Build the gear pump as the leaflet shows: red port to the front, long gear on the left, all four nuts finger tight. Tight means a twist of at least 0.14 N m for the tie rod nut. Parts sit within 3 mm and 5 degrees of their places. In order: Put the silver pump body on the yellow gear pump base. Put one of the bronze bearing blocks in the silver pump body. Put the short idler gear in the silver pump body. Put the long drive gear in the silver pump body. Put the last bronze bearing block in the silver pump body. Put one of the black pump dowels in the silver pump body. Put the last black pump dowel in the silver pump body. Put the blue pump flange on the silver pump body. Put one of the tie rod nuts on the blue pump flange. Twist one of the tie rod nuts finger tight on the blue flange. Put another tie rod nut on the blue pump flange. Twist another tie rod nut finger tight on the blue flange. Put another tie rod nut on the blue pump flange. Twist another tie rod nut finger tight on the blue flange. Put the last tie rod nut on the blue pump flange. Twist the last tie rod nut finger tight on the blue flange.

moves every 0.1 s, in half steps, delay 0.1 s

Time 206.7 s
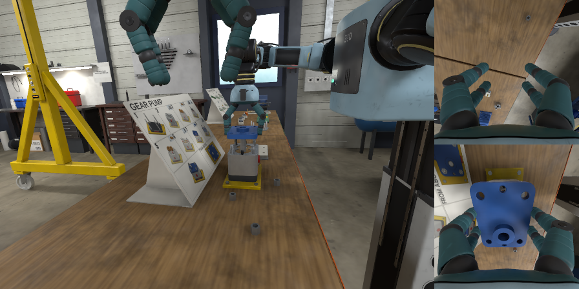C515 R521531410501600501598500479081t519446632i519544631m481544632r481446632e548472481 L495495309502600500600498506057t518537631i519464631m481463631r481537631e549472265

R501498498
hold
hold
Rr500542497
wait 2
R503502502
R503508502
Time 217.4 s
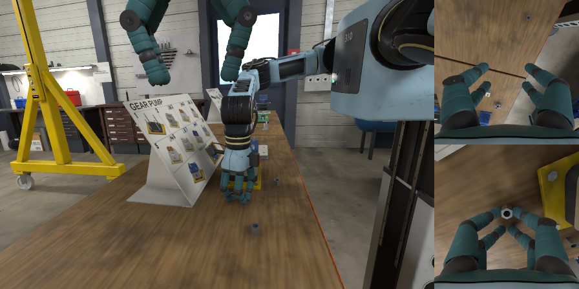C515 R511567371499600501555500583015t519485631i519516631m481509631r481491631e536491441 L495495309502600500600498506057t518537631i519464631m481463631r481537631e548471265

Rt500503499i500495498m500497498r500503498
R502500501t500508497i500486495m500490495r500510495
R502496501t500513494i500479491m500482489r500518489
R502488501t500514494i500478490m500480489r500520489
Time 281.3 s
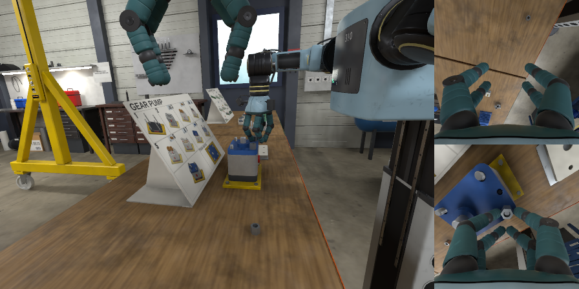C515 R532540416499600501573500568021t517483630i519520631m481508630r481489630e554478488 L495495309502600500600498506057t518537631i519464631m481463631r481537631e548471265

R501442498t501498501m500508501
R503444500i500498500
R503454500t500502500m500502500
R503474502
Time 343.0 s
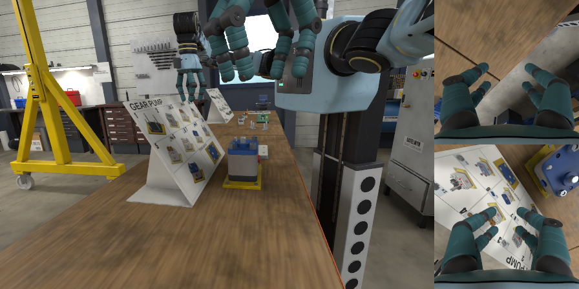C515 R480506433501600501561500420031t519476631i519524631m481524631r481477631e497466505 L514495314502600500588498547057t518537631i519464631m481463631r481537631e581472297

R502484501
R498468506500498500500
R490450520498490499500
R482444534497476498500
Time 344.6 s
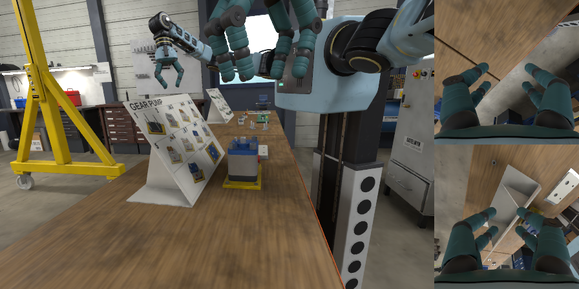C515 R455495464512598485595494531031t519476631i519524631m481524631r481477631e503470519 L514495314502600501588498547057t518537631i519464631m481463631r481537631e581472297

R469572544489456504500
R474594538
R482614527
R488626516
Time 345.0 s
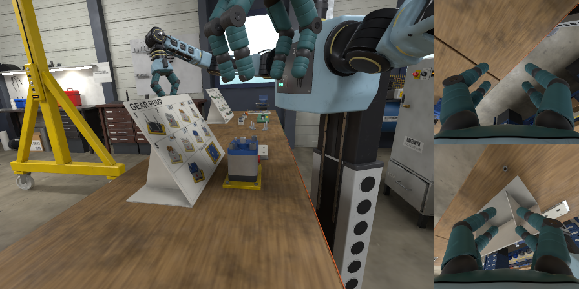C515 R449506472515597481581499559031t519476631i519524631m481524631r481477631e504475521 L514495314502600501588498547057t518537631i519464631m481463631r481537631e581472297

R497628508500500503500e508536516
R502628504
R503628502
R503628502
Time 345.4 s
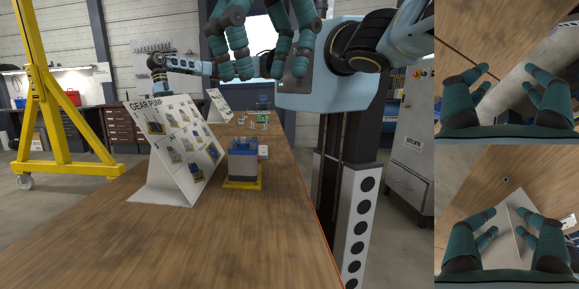C515 R447527474515597482580499560031t519476631i519524631m481524631r481477631e505482523 L514495314502600501588498547057t518537631i519464631m481463631r481537631e581472297

R503620502
R504604501
R504578501
R503552502
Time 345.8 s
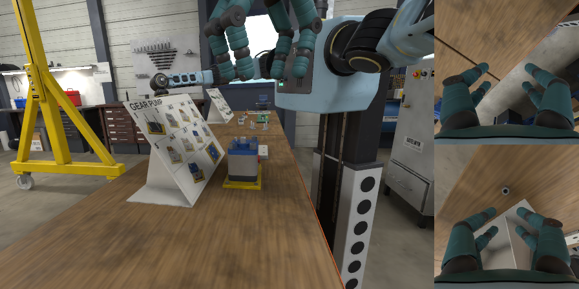C515 R447548474515597482580499560031t519476631i519524631m481524631r481477631e506488523 L514495314502600501588498547057t518537631i519464631m481463631r481537631e581472297

R503528502
hold
hold
hold
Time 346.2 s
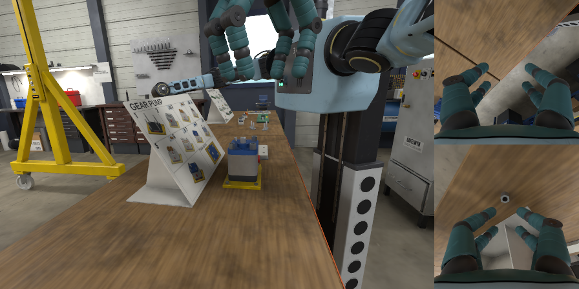C515 R447555474514597482580500559031t519476631i519524631m481524631r481477631e506491523 L514495314502600501588498547057t518537631i519464631m481463631r481537631e581472297

hold
hold
hold
R501498498
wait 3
R500514503500498500500
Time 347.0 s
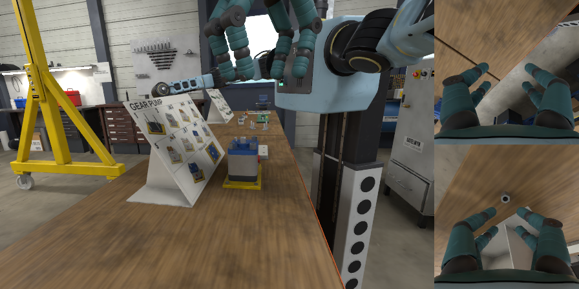C515 R447555474514597482581500559031t519476631i519524631m481524631r481477631e506491523 L514495314502600501588498547057t518537631i519464631m481463631r481537631e581472297

R498528503500494500500
R499546502500494500500
R498552499499494502500
R500548500
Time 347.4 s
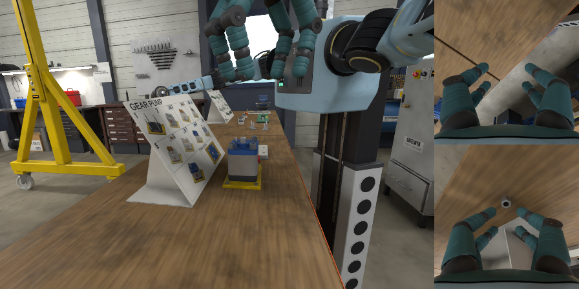C515 R447560474515597482579499561031t519476631i519524631m481524631r481477631e505492522 L514495314502600501588498547057t518537631i519464631m481463631r481537631e581472297

R500534503
hold
hold
hold
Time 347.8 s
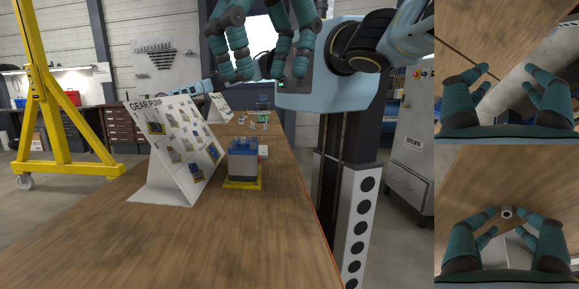C515 R447566474514597482578500562031t519476631i519524631m481524631r481477631e505494520 L514495314502600501588498547057t518537631i519464631m481463631r481537631e581472297

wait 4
R504500498500498500500t500505500i500495500m500496500r500505500
R504500495
Rt500505500i500495500m500496500
Rt500505500i500495500m500496500r500505500
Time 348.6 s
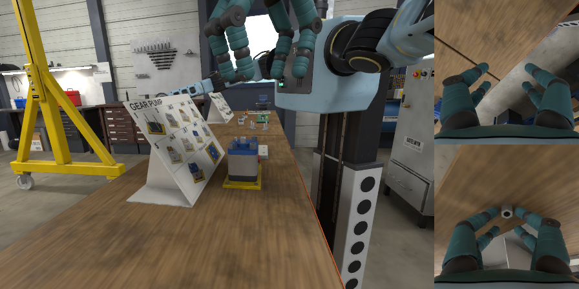C515 R447566474515597482578500563024t519480631i519520631m481521631r481480631e505495520 L514495314502600501588498547057t518537631i519464631m481463631r481537631e581472297

Rt500505500i500495500m500496500r500504500
Rt500505500i500495500m500496500r500504500
Rt500505500i500495500m500496500r500504500
Rt499500500i500499500m500496500r500504500
Rm500496500r500504500
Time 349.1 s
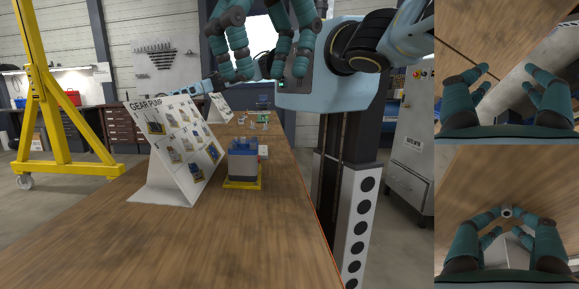C515 R447566474515597482578500563014t519485631i519516631m481516631r481485631e504495520 L514495314502600501588498547057t518537631i519464631m481463631r481537631e581472297

Rt500499499i500500499m500496500r500504500
Rm500496500r500504500
Rm500496500r500504500
Rm500496500r500504500
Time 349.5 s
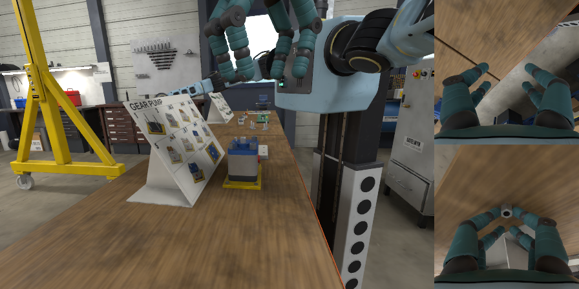C515 R447566474515597482578500563016t518484631i519516631m481512631r481490631e504495520 L514495314502600501588498547057t518537631i519464631m481463631r481537631e581472297

Rm500501500r500505500
R503496502i500499500m500499500r500501500
R503490502t500506498i500490497m500492496r500508496
R502482501t500511496i500482493m500483492r500515492
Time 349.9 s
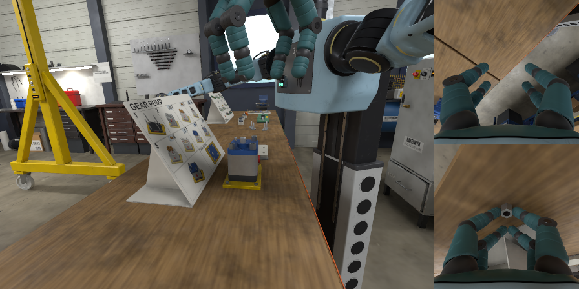C515 R447566474515597482578500563016t519484631i519516631m481510631r481494631e504495520 L514495314502600501588498547057t518537631i519464631m481463631r481537631e581472297

R502478501t500514494i500478490m500479489r500519488
R500476500r500518489
R500476500t500514494i500479490r500518489
R500482500t500513495
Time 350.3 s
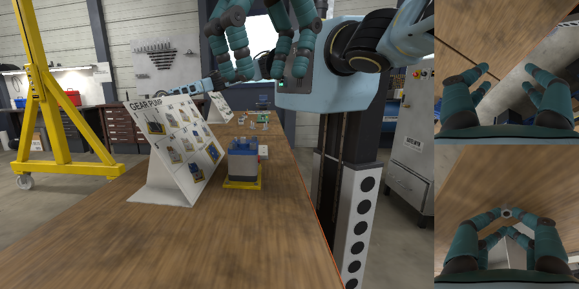C515 R447563474514597482578500563011t519486630i519514631m481506630r481496629e505494521 L514495314502600501588498547057t518537631i519464631m481463631r481537631e581472297

R502490501
hold
hold
R502484501
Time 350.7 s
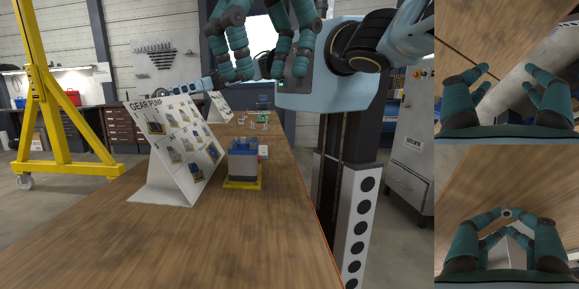C515 R447561474514597482578500563011t519486630i519514631m481506630r481496629e505493521 L514495314502600501588498547057t518537631i519464631m481463631r481537631e581472297

R503466502
R502432501
R500402500
R500374497
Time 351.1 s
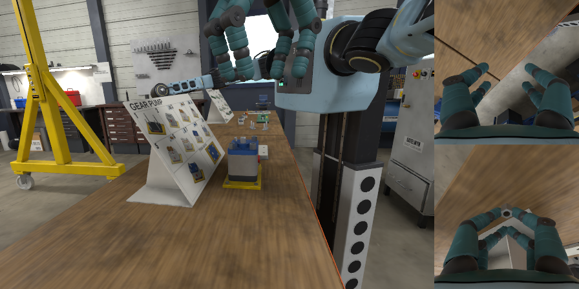C515 R447554474514597482578500563011t519486630i519514631m481506630r481496629e505491522 L514495314502600501588498547057t518537631i519464631m481463631r481537631e581472297

R501362498501498498500
R504360498
R506364499
R504366498
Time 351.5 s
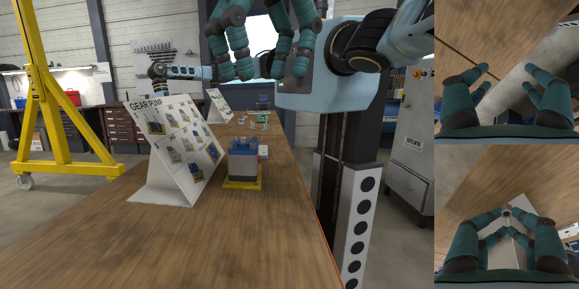C515 R446531474514597482578500563011t519486630i519514631m481506630r481496629e505485523 L514495314502600501588498547057t518537631i519464631m481463631r481537631e581472297

R504366495
R513366490
R523370483500496500500e490452480
R538392476501480498500e495450484
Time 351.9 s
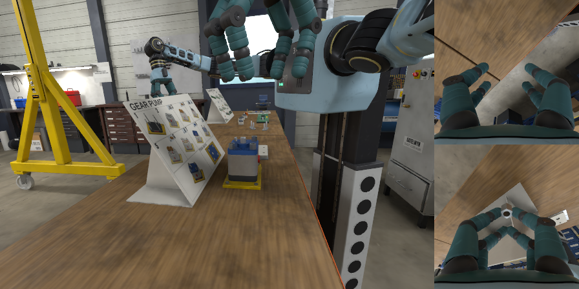C515 R447509472514597482577500563011t519486630i519514631m481506630r481496629e503478521 L514495314502600500588498547057t518537631i519464631m481463631r481537631e581472297

R550418470500458500500e500448487
R559444465501436498500e501446486
R567462458501420498500e504448485
R575474451500412497500e507446485
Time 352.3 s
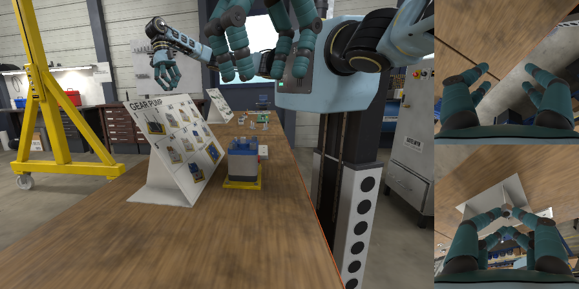C515 R455495467518597487560500580011t519486630i519514631m481506630r481496629e503469519 L515495314502600500588498547057t518537631i519464631m481463631r481537631e581472297

R583484447500408497500e505452484
R588492444498408499500e505452481
R590498441498408499500e500462477
R592500439498408499500e499460472
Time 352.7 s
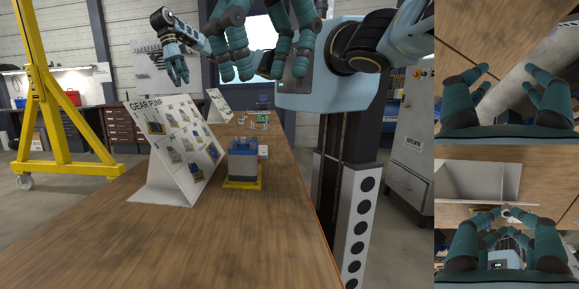C515 R469493458522597498511499599011t519486630i519514631m481506630r481496629e504461517 L514495314502600501588498547057t518537631i519464631m481463631r481537631e581472297

R591502436500408497500e492468464
R591502436500408497500e489472459
R594500436500408497500e492466454
R594500439498408499500e494466452
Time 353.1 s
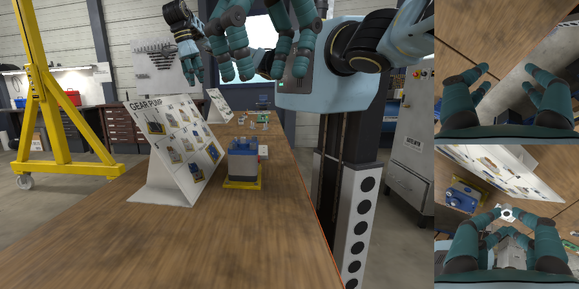C515 R484493447520597510459499591011t519486630i519514631m481506630r481496629e504455512 L514495314502600501588498547057t518537631i519464631m481463631r481537631e581472297

R592502442498408499500e492470448
R590504441498408499500e486480442
R586508440500408497500e483486437
R580518445500408497500e483492434
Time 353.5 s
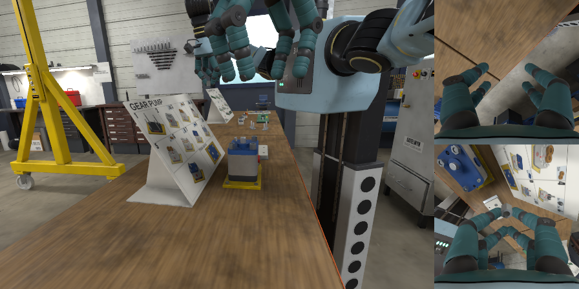C515 R499493436512597519418499557011t519486630i519514631m481506630r481496629e502449503 L515495314502600501588498547057t518537631i519464631m481463631r481537631e581472297

R570530451500412497500
R563548460498428499500
R554568468498446499500
R542594482
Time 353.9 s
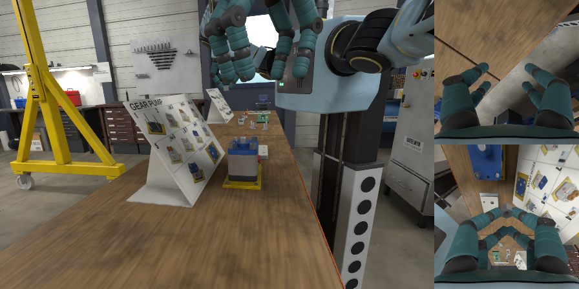C515 R511499428502597524401499513011t519486630i519514631m481506630r481496629e500448492 L515495314502600501588498547057t518537631i519464631m481463631r481537631e581472297

R526616492497486498500e478540476
R512624497
R506622499
R504602498
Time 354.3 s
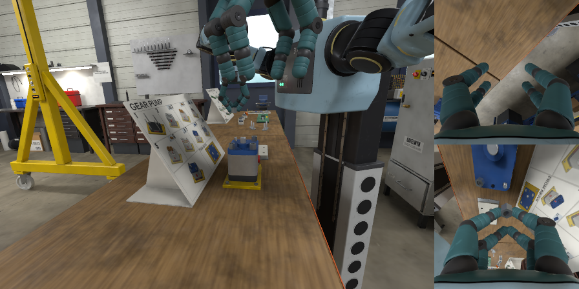C515 R515518426501597524400500504011t519486630i519514631m481506630r481496629e496454487 L514495314502600501588498547057t518537631i519464631m481463631r481537631e581472297

R504580501
R504556501
R503538502
R503522502
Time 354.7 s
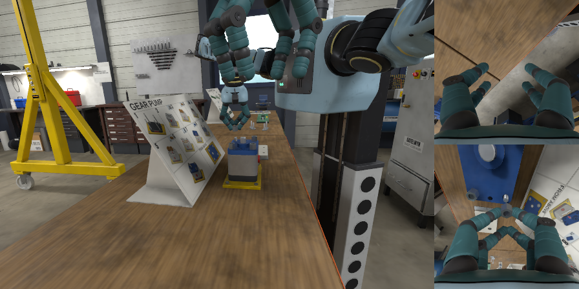C515 R515531425501597523400500504011t519486630i519514631m481506630r481496629e493461485 L515495314502600501588498547057t518537631i519464631m481463631r481537631e581472297

hold
R502502504500500500500
hold
R500498503
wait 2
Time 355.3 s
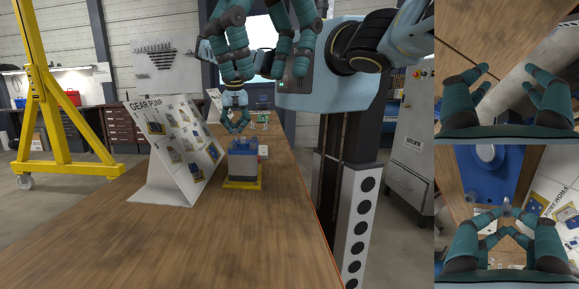C515 R515533426501597523400500504011t519486630i519514631m481506630r481496629e493462484 L515495314502600501588498547057t518537631i519464631m481463631r481537631e581472297

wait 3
R502500504
hold
hold
R503506502499500502500
R503512502495500504500
R505516504493500502500
R503514502493500502500
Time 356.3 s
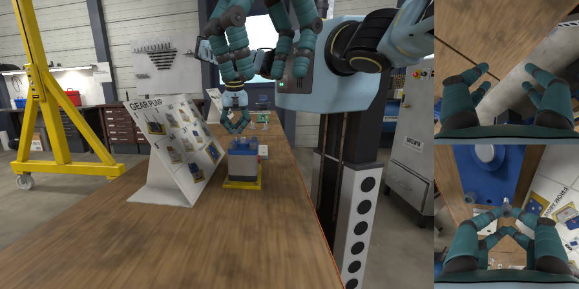C515 R515534426500597522400499504011t519486630i519514631m481506630r481496629e493462485 L515495314502600501588498547057t518537631i519464631m481463631r481537631e581472297

R503510502
hold
hold
hold
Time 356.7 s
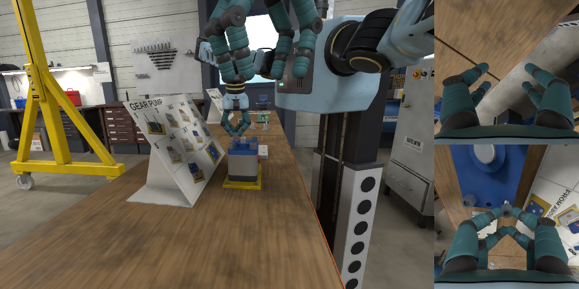C515 R515536426499598520400499504011t519486630i519514631m481506630r481496629e492463485 L515495314502600501588498547057t518537631i519464631m481463631r481537631e581472297

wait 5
R502502501
R503504502
R502506504
R502506504
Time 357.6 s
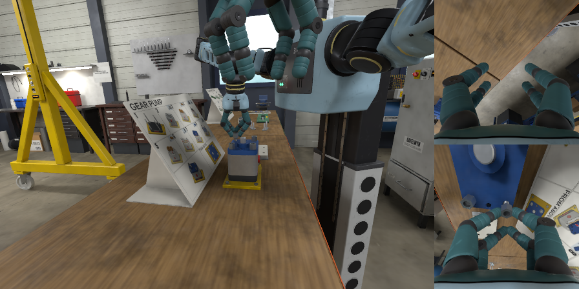C515 R515536425499598520400499504011t519486630i519514631m481506630r481496629e492463485 L515495314502600501588498547057t518537631i519464631m481463631r481537631e581472297

Rt500512495i500478489
R502504501
hold
hold
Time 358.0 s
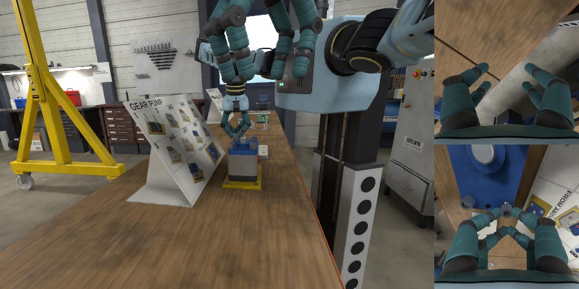C515 R515537426499598520400499504011t519486630i519514630m481506630r481496629e492464485 L515495314502600501588498547057t518537631i519464631m481463631r481537631e581472297

R502500504
hold
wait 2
R506500502500520500500e501494498
R509502502500542500500
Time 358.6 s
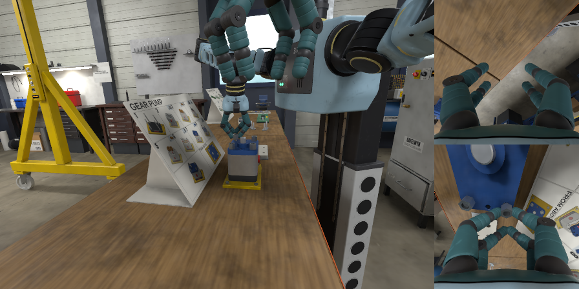C515 R515537426499598520400499504011t519486630i519514630m481506630r481496629e492464485 L515495314502600501588498547057t518537631i519464631m481463631r481537631e581472297

R511502498500570500500
R514502498499586502500
R514502495500598500500
R513502493500600500500
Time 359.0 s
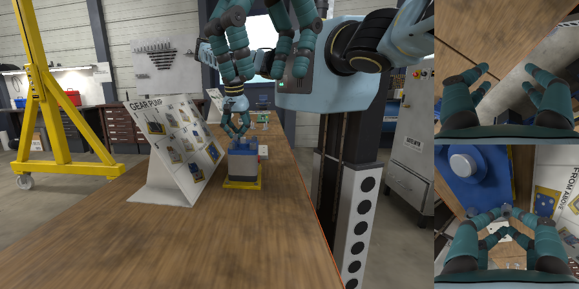C515 R517538425507598518409498542011t519486630i519514630m481506630r481496629e492464486 L515495314502600501588498547057t518537631i519464631m481463631r481537631e581472297

R510502493500590500500e503496512
R508502493500574500500
R505502496500546500500
R504502498500524500500
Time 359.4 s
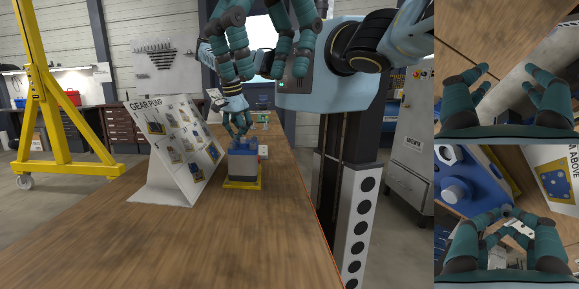C515 R518538424514598513441498581011t518486630i519514630m481506630r481496629e493463488 L515495314502600501588498547057t518537631i519464631m481463631r481537631e581472297

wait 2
R502502501
hold
Rt500506498i500488495m500490495r500509495
Rt500500501i500501500m500500501r500500499
Rt500498500i500502500m500502500r500498500
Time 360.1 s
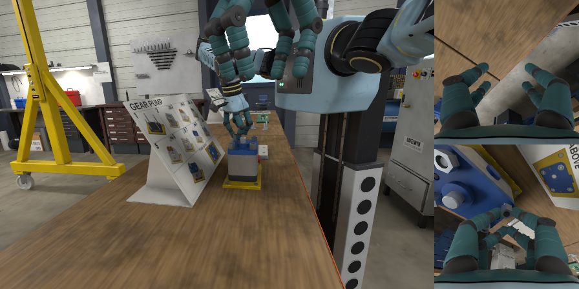C515 R518538423515598512446498584011t518486630i519514630m481507630r481495630e493463489 L515495314502600501588498547057t518537631i519464631m481463631r481537631e581472297

Rt500496500i500504500m500504500r500496500
Rt500496500i500503500m500504500
Rt500497500m500503500
Rt501500500i500501500m500507500r500492500
Rt500500501m500507500r500491501
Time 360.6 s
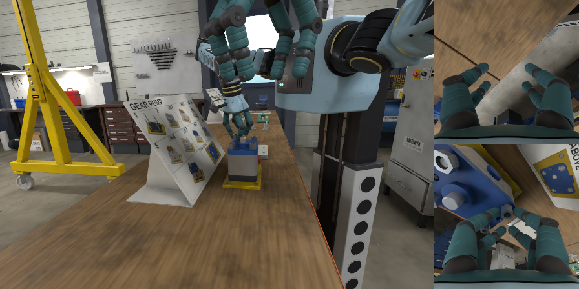C515 R518538423515598512446498584020t518482630i519518631m481511630r481491630e493463489 L514495314502600501588498547057t518537631i519464631m481463631r481537631e581472297

hold
Rt500499500m500504501r500495501
R500498503496492502500t500499500r500497501
R500496507491480508500m500502501
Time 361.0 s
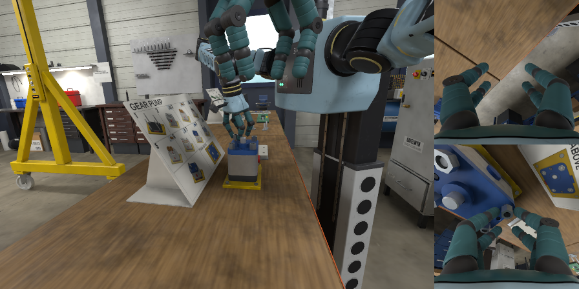C515 R518538423515598512446498584020t519482631i519519631m481517630r481483631e493463489 L515495314502600501588498547057t518537631i519464631m481463631r481537631e581472297

R500496510486468512500
R500498510483460515500r500499500
R500500510482458517500
R498502509482456517500
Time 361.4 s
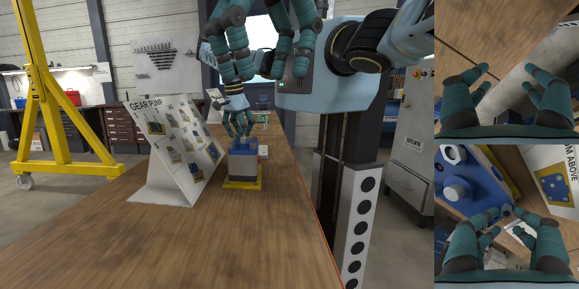C515 R518538424508599507434500575021t519481631i519519631m481519631r481482631e494462491 L515495314502600501588498547057t518537631i519464631m481463631r481537631e581472297

R495504504485464513500
R492502494
R496502482
R509500469
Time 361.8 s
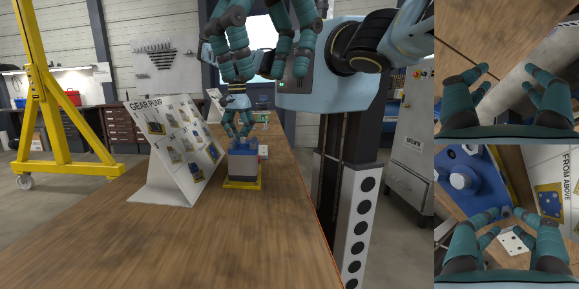C515 R517538424500600499420500559021t519481631i519519631m481519631r481481631e494462495 L515495314502600501588498547057t518537631i519464631m481463631r481537631e581472297

R526500482
R544500521e503490502
R532500554i500499500
R500500573i500494499
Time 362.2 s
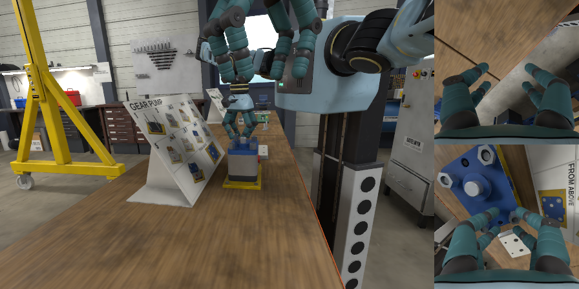C515 R519538421499600499419500559027t519481631i519525632m481519631r481481631e494462491 L514495314503600501588497547057t518537631i519464631m481463631r481537631e581472297

R465498546i500489498
R439498494i500495499
R456502452i500499500
R498504433
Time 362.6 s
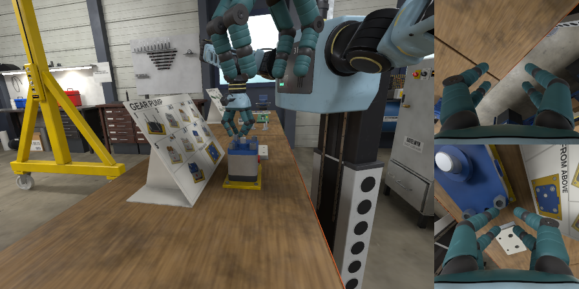C515 R516538429500600499419500559022t518480631i519518631m481519631r481481631e496462500 L515495315502600500588498547057t518537631i519464631m481463631r481537631e581472297

R534506455t501508498
R561502506e500488480
R547498551499500502500t500501500e509488534
R504496574e518496572
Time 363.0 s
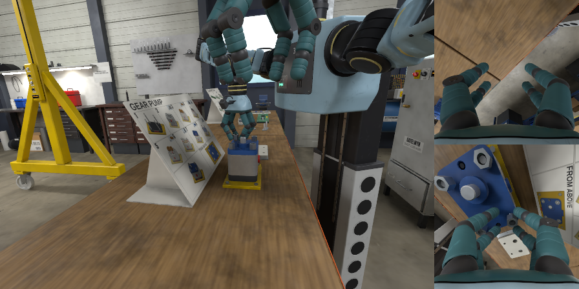C515 R518539421499600500419500559022t518481631i519520631m481519631r481481631e493462491 L514496313503600501588497547057t518537631i519464631m481463631r481537631e581472297

R467496550i500491498
R441498495i500495499
R460500450i500498500
R506500429
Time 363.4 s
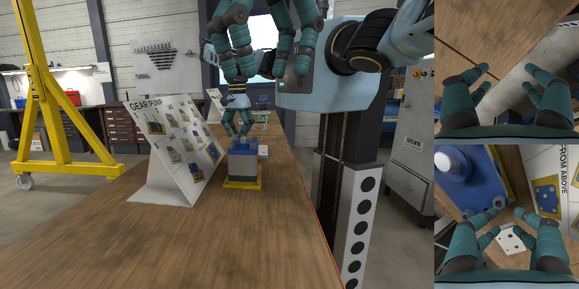C515 R516538429499600499419500559023t518480631i519519631m481519631r481481631e496462500 L515494315502600500588498547057t518537631i519464631m481463631r481537631e581472297

R542500454t501508498
R564498509t501504499
R545498557t500501500
R505500579i500498499e519498577
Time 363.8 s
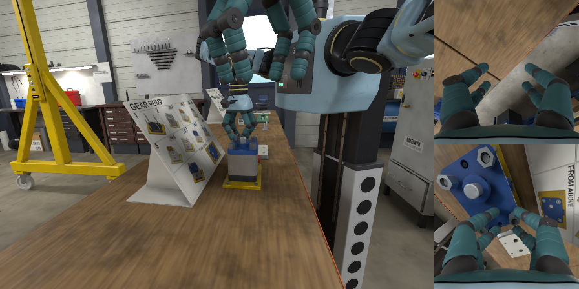C515 R519538420499600499419499559023t518481631i519521632m481519631r481481631e493462490 L514496313503600501588497547057t518537631i519464631m481463631r481537631e581472297

R469500554i500489497
R444500498
R458502453i500498499
R501504433
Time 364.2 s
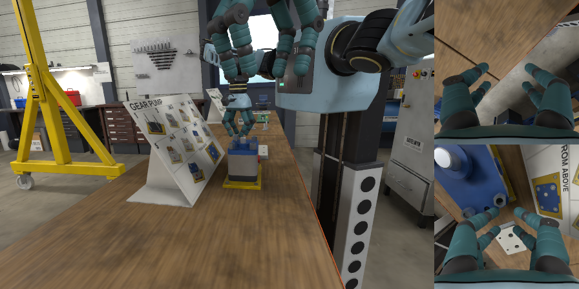C515 R517538430499600498419500559021t518481631i519519631m481519631r481481631e496462500 L515494315502600500588498547057t518537631i519464631m481463631r481537631e581472297

R536506457
R563506510t501504499
R546502555t501501499
R507500576i500496500
